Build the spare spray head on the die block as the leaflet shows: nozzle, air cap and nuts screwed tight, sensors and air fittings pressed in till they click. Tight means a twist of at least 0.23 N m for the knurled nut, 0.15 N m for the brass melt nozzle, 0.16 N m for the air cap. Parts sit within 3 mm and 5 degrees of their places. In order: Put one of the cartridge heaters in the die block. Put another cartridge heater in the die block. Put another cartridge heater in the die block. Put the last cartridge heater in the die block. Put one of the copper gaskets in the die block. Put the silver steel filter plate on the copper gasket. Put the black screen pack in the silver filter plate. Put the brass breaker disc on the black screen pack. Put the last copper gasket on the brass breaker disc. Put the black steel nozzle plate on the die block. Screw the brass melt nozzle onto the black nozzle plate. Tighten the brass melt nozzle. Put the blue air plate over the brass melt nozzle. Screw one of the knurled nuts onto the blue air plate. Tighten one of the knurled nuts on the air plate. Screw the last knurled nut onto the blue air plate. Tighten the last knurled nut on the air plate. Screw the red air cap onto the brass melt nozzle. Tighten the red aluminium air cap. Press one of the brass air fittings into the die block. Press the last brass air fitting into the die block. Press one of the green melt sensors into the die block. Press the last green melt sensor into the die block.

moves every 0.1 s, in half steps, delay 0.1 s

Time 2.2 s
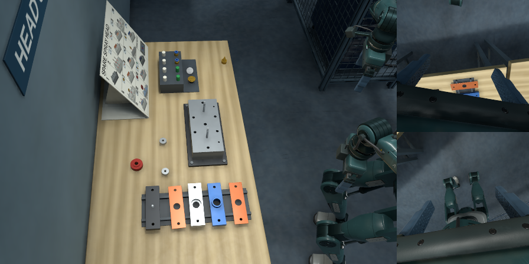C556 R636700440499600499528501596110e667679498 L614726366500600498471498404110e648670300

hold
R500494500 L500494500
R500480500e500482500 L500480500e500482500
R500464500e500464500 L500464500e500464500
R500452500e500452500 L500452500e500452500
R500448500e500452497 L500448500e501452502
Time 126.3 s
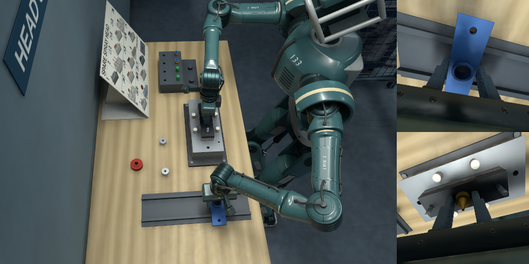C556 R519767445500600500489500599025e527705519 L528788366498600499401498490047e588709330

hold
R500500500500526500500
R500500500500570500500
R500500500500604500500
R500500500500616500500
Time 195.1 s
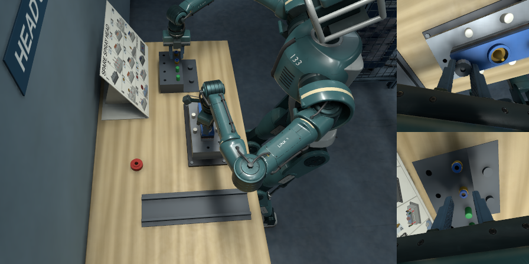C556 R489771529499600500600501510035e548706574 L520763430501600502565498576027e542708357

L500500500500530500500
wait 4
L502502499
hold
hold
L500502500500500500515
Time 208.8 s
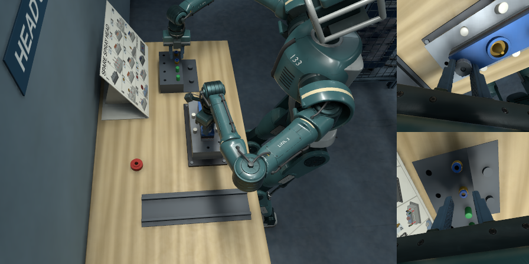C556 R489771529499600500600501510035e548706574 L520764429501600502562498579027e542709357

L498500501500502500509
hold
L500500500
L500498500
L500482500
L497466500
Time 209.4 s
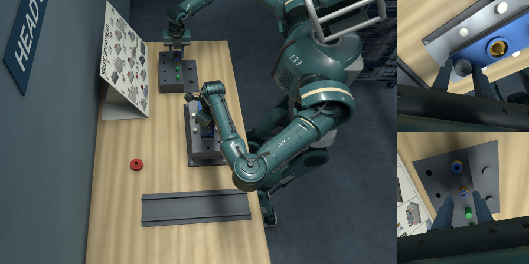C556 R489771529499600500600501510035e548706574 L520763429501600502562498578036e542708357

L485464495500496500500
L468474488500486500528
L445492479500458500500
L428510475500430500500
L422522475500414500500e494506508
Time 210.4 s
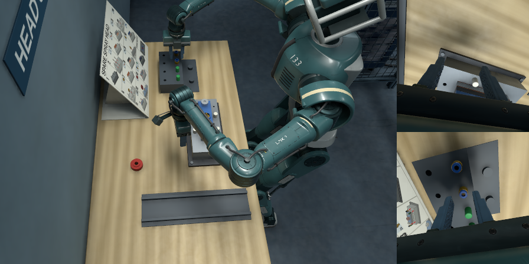C556 R489771529499600500600501510035e548706574 L491764419499600501463498593064e538709362

L424530473500406500500
L424530476500404500500
L424530476498406501500
L424528476500406503500
L425532475500404503500e475512553
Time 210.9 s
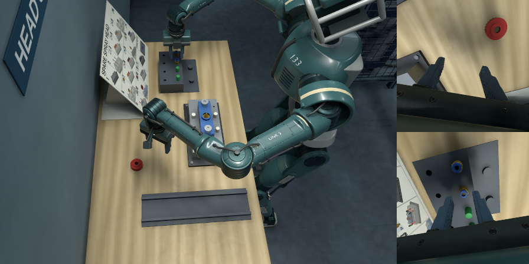C556 R489771529499600500600501510035e548706574 L471772412498600500406499533064e533713372

L427534476498408501500e473508566
L432540480498424501500
L443544486500446503500
L465540490500470503500
L485530495
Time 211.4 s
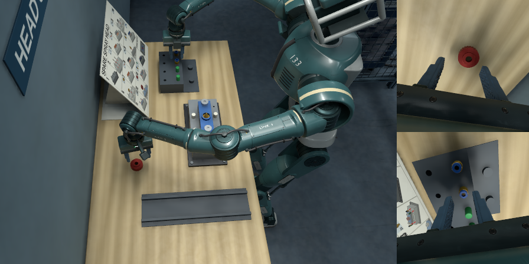C556 R489771529499600500600501510035e548706574 L455782407499600499405498467064e527717390

hold
L497506500
hold
L500500503500500500500
L501502502
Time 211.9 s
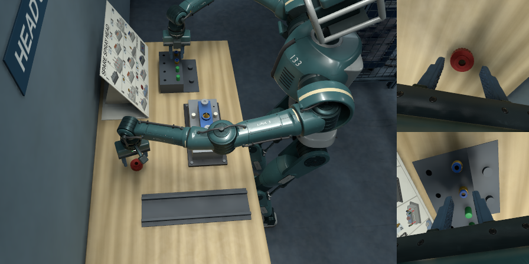C556 R489771529499600500600501510035e548706574 L454785406498600498406497466064e527718392

L500516500
L502532499
L503536500
L503530500
L503518500
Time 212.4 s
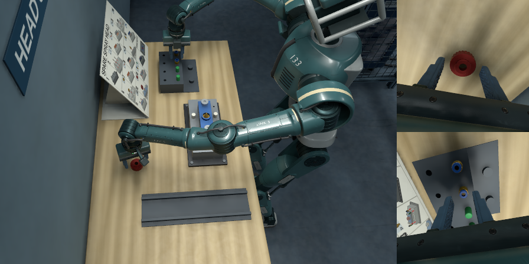C556 R489771529499600500600501510035e548706574 L454791406498600498406498466064e527722394

L500506500
hold
L500500500500500500460
L500500500500500500460
L500500500499500498460
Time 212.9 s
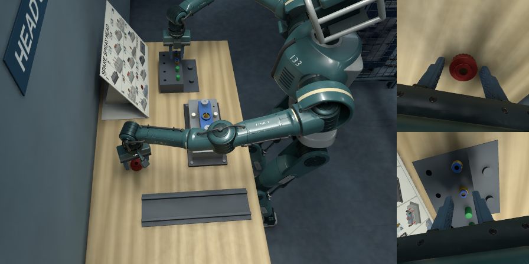C556 R489771529499600500600501510035e548706574 L454792406498600498406497466057e527722394

L500500500499500498460
L500500500500500500460
L499500498500500500490
L500500500500500500490
L500500500500500500490
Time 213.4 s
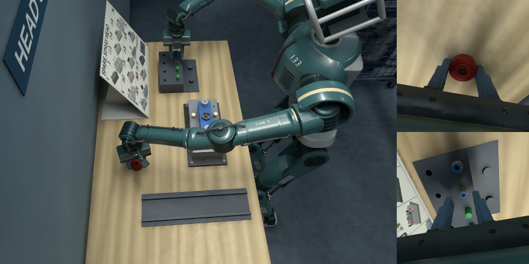C556 R489771529499600500600501510035e548706574 L454792406498600498406498466045e527722395

hold
hold
hold
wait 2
L505484503
L513468509500496500500
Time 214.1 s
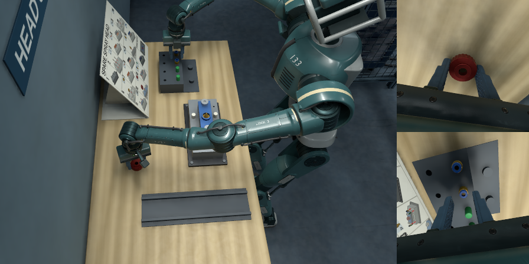C556 R489771529499600500600501510035e548706574 L454792406498600498406498466045e527722394

L531454518500482500500
L550452528500466500500
L565450536502442499500e522476425
L574448542502422499500e520472438
L577448547502410499500
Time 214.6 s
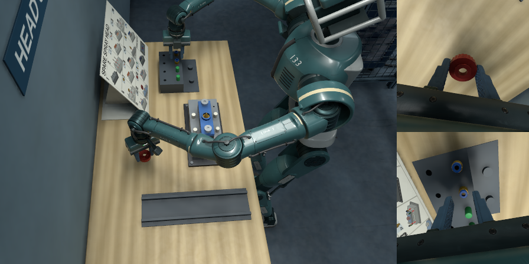C556 R489771529499600500600501510035e548706574 L466780413498600497421497438045e531716375

L579452548502408499500
L577450550502406499500
L577448550502406499500
L577448552502406499500e505482488
L577448552502408499500
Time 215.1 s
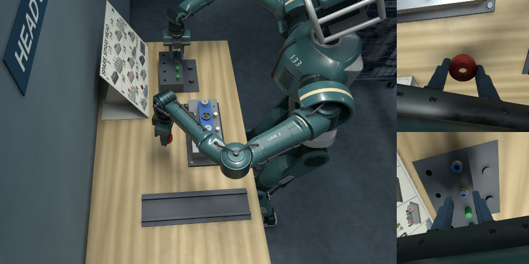C556 R489771529499600500600501510035e548706574 L486767425500600497492497400045e535712368

L577450550500406497500
L579450545500406497500
L579450545502408499500
L579454545500410500500e492482512
L574470542500424500500e490486516
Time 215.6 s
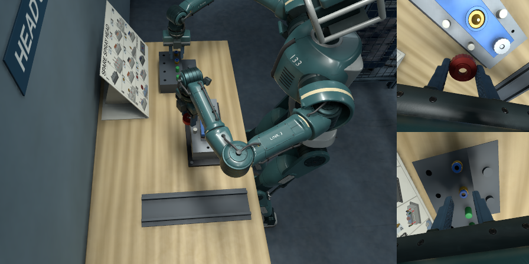C556 R489771529499600500600501510035e548706574 L507754438502600499568498427045e534708369

L561490537502442499500e492494515
L544518523502464499500e495508512
L526540512502482499500e500518503
L511544504500494500500
L503532503500498500500
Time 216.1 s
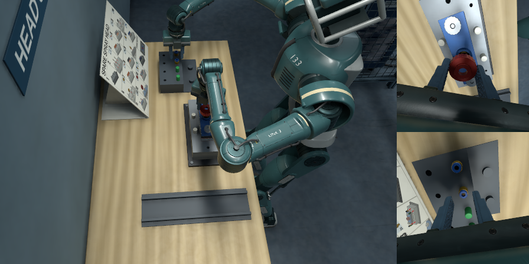C556 R489771529499600500600501510035e548706574 L519757445502600500590498457045e533710371

L501518502
hold
hold
L498502501
L498504501
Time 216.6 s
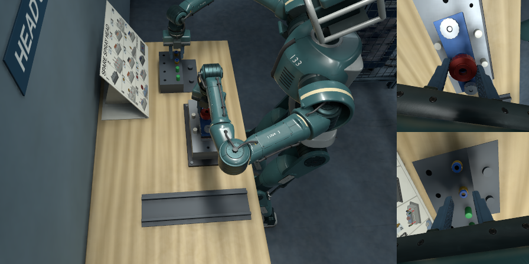C556 R489771529499600500600501510035e548706574 L519760445502600500591498458045e533712371

L498506501
L500510500
L500512500
L500514500
L500508500
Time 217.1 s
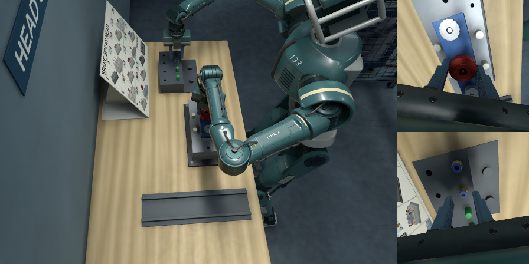C556 R489771529499600500600501510035e548706574 L519762445502600500590498457045e533713371

hold
hold
L500504500500548500500
L500504500500598500500
L500504500500622500500
L500504500500624500500e500492497
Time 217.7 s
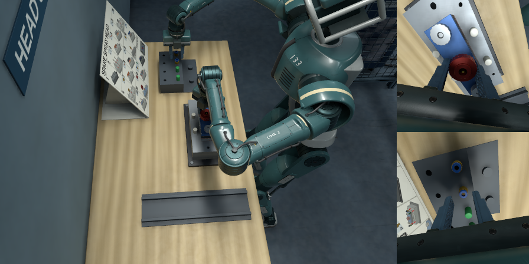C556 R489771529499600500600501510035e548706574 L519763445502600499564498423045e533713371

L500504500500624500500
L500504500500626500500
L500504500500624500500
L500504500500626500500e500492497
L500502500500624500500
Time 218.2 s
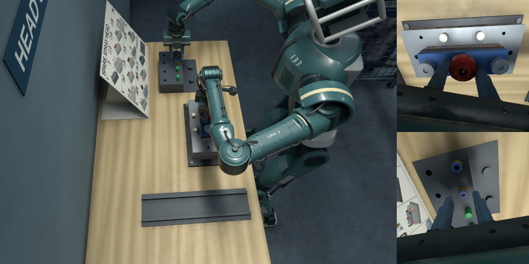C556 R489771529499600500600501510035e548706574 L519763444500600498460498408045e533711371

L500502500500624500500
L500502500500624500500
L500502500500624500500e498492504
L500502500500624500500
L500502503500624500500
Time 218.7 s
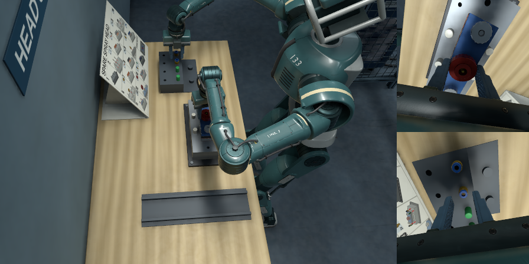C556 R489771529499600500600501510035e548706574 L518763444498600499400498495045e533709371

L501502502500624500500
L501502502500624500500e498494504
L501502502500624500500
L501502502500622500500
L501502502500622500500
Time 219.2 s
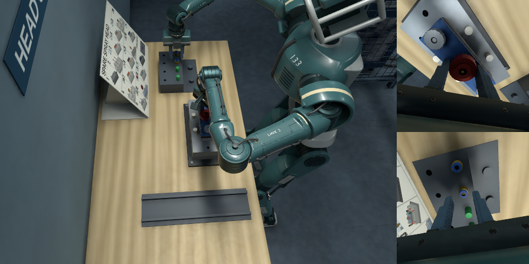C556 R489771529499600500600501510035e548706574 L518763445498600502451498587045e533709371

L501502502500624500500e500494497
L501502502500624500500
L500502500500624500500
L500500500500624500500
L500500500500616500500
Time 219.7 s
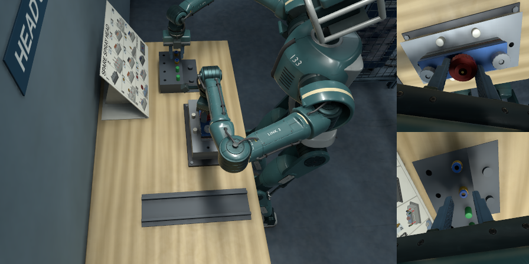C556 R489771529499600500600501510035e548706574 L518763445501600502556498583045e533708371

L500500500500574500500e500496500
L500500500500530500500
hold
hold
L500500500500500500514
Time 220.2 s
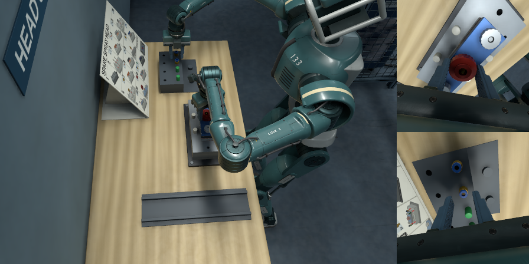C556 R489771529499600500600501510035e548706574 L518763445502600502586498550045e533707371

L500500500500500500509
hold
hold
L500502500500492500500
L500502500500450500500
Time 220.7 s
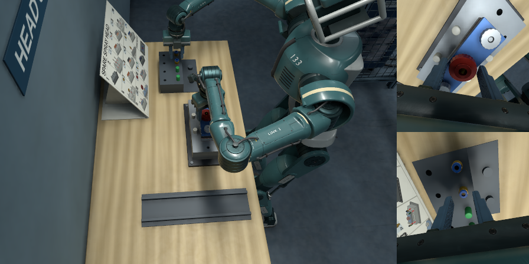C556 R489771529499600500600501510035e548706574 L518763445502600502586498551054e533708371

L500500500500404500500
L500500500500380500500e500498497
L500500500500376500500
L500500500500376500500
L500498500500376500500
